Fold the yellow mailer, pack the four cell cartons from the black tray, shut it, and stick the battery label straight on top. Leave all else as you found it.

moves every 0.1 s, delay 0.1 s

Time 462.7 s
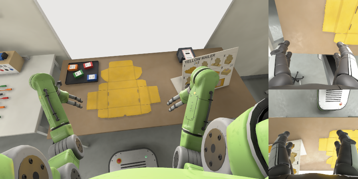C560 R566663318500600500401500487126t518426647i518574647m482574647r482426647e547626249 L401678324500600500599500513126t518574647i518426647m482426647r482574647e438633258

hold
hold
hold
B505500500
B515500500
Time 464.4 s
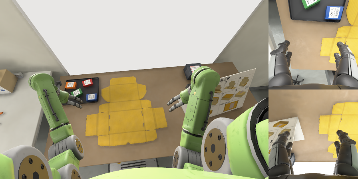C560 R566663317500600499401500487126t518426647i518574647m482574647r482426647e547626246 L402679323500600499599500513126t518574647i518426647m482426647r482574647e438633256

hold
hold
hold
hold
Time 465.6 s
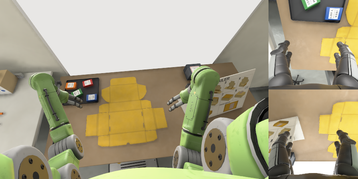C560 R566662319500600500401500487126t518426647i518574647m482574647r482426647e547627249 L401678324500600500599500513126t518574647i518426647m482426647r482574647e438633259

hold
hold
hold
hold
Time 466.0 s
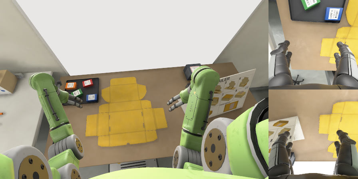C560 R566662318500600500401500487126t518426647i518574647m482574647r482426647e547627249 L401678324500600500599500513126t518574647i518426647m482426647r482574647e438633258

hold
R496501505500500501500t500502501i500497501m500497501r500503501 L506498499501507501500t500498501i500503501m500503501r500497501
R492501511t500510503i500485504m500485504r500515504e502497509 L512497498501515502500t500491503i500513504m500513504r500487504
R490502513500500502500t500504500i500496500m500496500r500504500 L516497497501518502500t500497501i500503501m500503501r500497501
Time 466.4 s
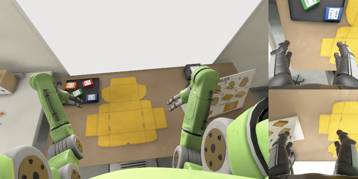C560 R565663319500600500401500487126t518427647i518573647m482573647r482427647e547627250 L402678324499600500600501510126t518574647i518426647m482426647r482574647e438633258

R489502513t500509502i500487503m500487503r500513503e502497510 L516498498502518502500t500489503i500517504m500517504r500483504
R489503513500500502500t500497498i500505497m500505497r500495497 L516499497502518502500t500503498i500496498m500496498r500504498
R489501513500500502500t500500499i500501498m500501498r500499498e502495510 L516497498502517502500t500501500i500500499m500500499r500500499e504503495
R490502513500501502500t500500498 L516497497501517501500t500489501i500517501m500517501r500483501
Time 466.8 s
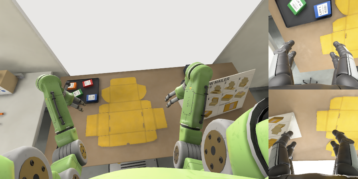C560 R560664325498600499401497487112t518435649i518562649m482562649r482438649e548626254 L408678323496600503598504483110t518565649i518439650m482439650r482561650e442635254

R490502513501500502500t500510501i500487502m500487502r500513502e501496510 L516498497502518501500t500498499i500499498m500499498r500501498
R490502513501500502500t500502499i500500499m500500499r500500499 L516498497502518502500t500498499i500501500m500501500r500499500
R490501512501500502500t500505500i500494501m500494501r500506501 L516498497502517502500t500491500i500512500m500512500r500488500
R490501512500500502500t500516501i500478501m500478501r500522501 L516498497501517502500t500500499i500497499m500497499r500503499
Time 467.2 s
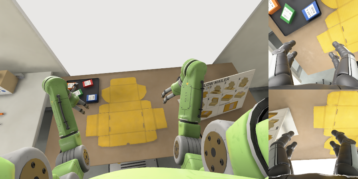C560 R556666331495600499401495487104t518439648i518559648m482559648r482441648e548625259 L415677323495600507591508459107t518563648i518440649m482440649r482560649e445637249

R491502512500500502500t500502500i500499499m500499499r500501499 L516498497501518502500t500492500i500510500m500510500r500490500
R491502514500501502500t500501499i500498499m500498499r500502499 L516497498502518502500t500506498i500490497m500490497r500510497
R491502513500501502500t500507500i500490499m500490499r500510499 L515498497502517501500t500503498i500493497m500493497r500507497
R490501513501500502500t500498500i500504499m500504499r500496499 L515498497501517501500i500493498m500493498r500507498e503506493
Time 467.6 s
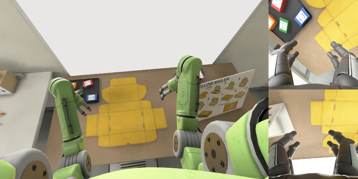C560 R551667338492600498401492488092t518445647i518552648m482552648r482448648e549625266 L423676322493599511575512435099t518559648i518444648m482444648r482556648e447638244

R490502512501500502500t500504499i500495499m500495499r500505499 L515498497501518502500t500499499i500499499m500499499r500501499
R490502512500500502500t500496499i500508499m500508499r500492499 L515498497502518502500t500498500
R490501513500500502500t500501499i500502499m500502499r500498499 L515498497502518501500t500497500i500501500m500501500r500499500
R490502513500500502500 L515498497501517501500t500495501i500503501m500503501r500497501
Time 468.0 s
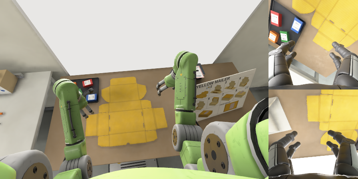C560 R548667343490599498401490488085t518448647i518549647m482549647r482451647e549625270 L428674321494599514557515420103t518560646i518441647m482441647r482559647e448638241

R489502513501500502500t500503499i500499499m500499499r500501499 L516498498501517502500t500488501i500514502m500514502r500486502
R489502513501500502500t500507500i500494500m500494500r500506500 L516498498502518502500t500498500i500503500m500503500r500497500
R489502513500501502500t500503500i500499500m500499500r500501500 L515498497502518502500t500493500i500513500m500513500r500487500
R490502512500501502500t500504500i500493500m500493500r500507500 L515498497502517502500t500505499i500497498m500497498r500503498
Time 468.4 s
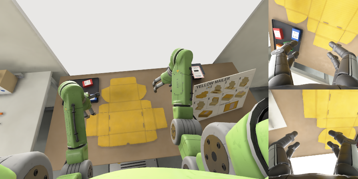C560 R543668349487599498402487488083t518451646i518550647m482550647r482450647e548626275 L435674321495598518534518408086t518551647i518449648m482449648r482551648e449639238

R490502512501500502500t500512500i500480499m500480499r500520499e499497511 L516498497502517502500t500499500i500505499m500505499r500495499
R491501513501500502500t500501500i500498500m500498500r500502500 L516498497502517503500t500502499i500495499m500495499r500505499
R491501513500500502500t500506500i500490499m500490499r500510499 L517498496502517506500t500498500i500499500m500499500r500501500
R491501513t500497499i500506499m500506499r500494499 L518499496502517507500
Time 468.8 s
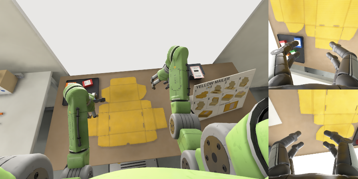C560 R538669354484599498402484489062t518459647i518537647m482537647r482463647e548625281 L442673320496598522509522403085t518552647i518451647m482451647r482549647e449639234

R490501513501500502500t500501496i500502496m500502496r500498496 L518499496503517507500t500498500
R490502512501501502500t500503499i500497499m500497499r500503499 L518499496503516507500t500494500i500507500m500507500r500493500
R490502512500501502500t500501497i500501497m500501497r500499497 L518499495503516507500t500497500i500502500m500502500r500498500
R490502512500500502500t500504499i500496499m500496499r500504499 L518499495503516507500t500495500i500508500m500508500r500492500
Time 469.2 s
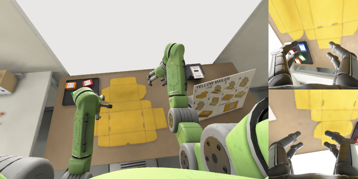C560 R534671361482598498402481489062t518460644i518538644m482538644r482462644e546624288 L450673319491596528479525405079t518548647i518452647m482452647r482548647e448640229

R490502513t500512497i500485496m500485496r500515496 L518500495503517507500t500486499i500521498m500521498r500480498
R490502513501500502500t500502495i500499494m500499494r500501494 L518499496503517507500t500499500i500501500m500501500r500499500
R490502513t500502498i500499499m500499499r500501499 L518499496502516507500t500494499i500507499m500507499r500493499
R489502513500501502500t500508497i500488496m500488496r500512496 L518498497502516507500t500505500i500491500m500491500r500508500
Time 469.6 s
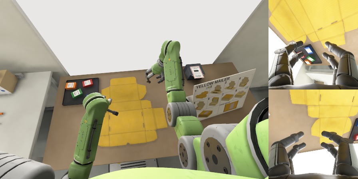C560 R530672366479598497403479489045t518468641i518529640m482529640r482471640e546623292 L457673318488594533457525413058t518539646i518465646m482465646r482536646e446640226

R489502512500501502500t500497498i500502494m500502494r500498494 L518498497503517507500t500502500i500496500m500496500r500504500
R489501512501500502500t500496496 L518498496503517507500
R490501512501500502500t500494496i500507494m500507494r500493494 L518498496503516507500t500499500i500500501m500500501r500500501
R490502512500500502500t500500497i500501496m500501496r500499496 L518498496503516507500i500501500m500501500r500499500
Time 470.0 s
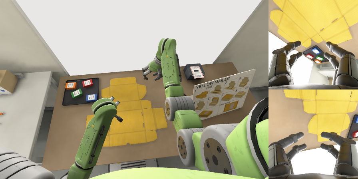C560 R525673372477597497403477490048t518466637i518530635m482530635r482470635e544622297 L465672317487591540435522427068t518543646i518458647m482458647r482542647e444640225

R491502512500500502500t500502495 L518499496503517507500t500497500i500503500m500503500r500497500
R494501508t500506497i500497499m500497499r500503499 L518500495503517507500t500496500i500506499m500506499r500494499
Rt500509496i500489496m500489496r500511496 L518500495503517507500t500488498i500517497m500517497r500483497
Rt500501498i500499500m500499500r500501500 L518499495503517507500t500498500i500503500m500503500r500497500
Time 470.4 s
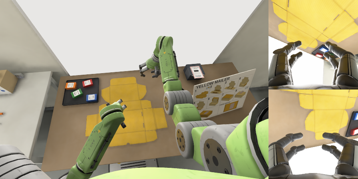C560 R522674377475597497404474490047t518468632i518531631m482531631r482469631e543619302 L472671315488588547417517446063t518540646i518461647m482461647r482539647e441640224

Rt500498499i500503501m500503501r500497501 L518498495502516507500t500490499i500512498m500512498r500488498
Rt500497500 L518499495502516507500t500503501i500494501m500494501r500506501
L518499496503517508500t500501501i500496501m500496501r500504501
R500499499i500501500m500501500r500499500 L518499496503517507500
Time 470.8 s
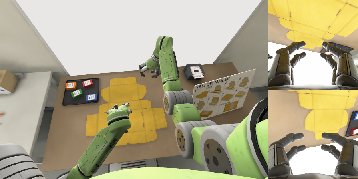C560 R522674377475597497404474490045t518469631i518530631m482530631r482470631e543620302 L481671314491584553404507471048t518533646i518469646m482469646r482531646e438640225

L517499495503515506500
L510500496502510504500
L503500498
hold
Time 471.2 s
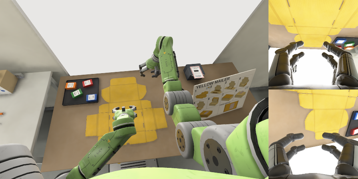C560 R522674377475597497404474490045t518469631i518530631m482530631r482470631e543620302 L487671313494582557401500489053t518535647i518466647m482465647r482535647e437640225

hold
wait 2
L500499498
hold
R500499498
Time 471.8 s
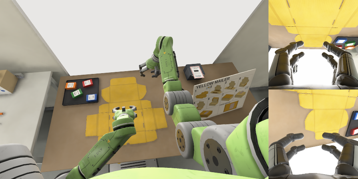C560 R522674377475597497404474490045t518469631i518530631m482530631r482470631e543620302 L487671313494582557401500489053t518535647i518466647m482465647r482535647e437640225

hold
hold
hold
R500503499e500503501 L500503499e502507502
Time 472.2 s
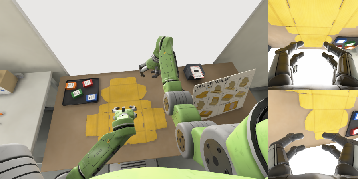C560 R522674377475597497404474490045t518469631i518530631m482530631r482470631e543620302 L487671313494582557401500489053t518535647i518466647m482465647r482535647e437640225

R500509499e500509501 L500510499e502513502
R500516499e500517501 L500517499e502519501
R500522500e500523501 L500522500e501523501
R500528499e500526500 L500527500e501525500
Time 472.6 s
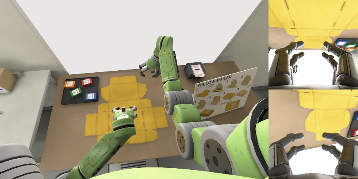C560 R522673377475597497404474490045t518469631i518530631m482530631r482470631e543618302 L487671313494582557401500489053t518535647i518466647m482465647r482535647e437639225

R500529499e500526500 L500529499e500525500
R500527499e500524500 L499528498e500524499
R500522499e500523500 L500523499500500500500e501523500
R500521499e500522500 L500521499e501522501
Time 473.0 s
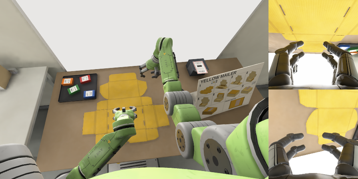C560 R522675377475597497404474490045t518469631i518530631m482530631r482470631e543619302 L487673313494582557401500489053t518535647i518466647m482465647r482535647e437640225

R500521499e500522500 L500521499e501522500
R500520499e500522500 L500521499e501522500
R499520499e500522500 L500521499e501522500
R500520499e500521500 L500520499e501522500
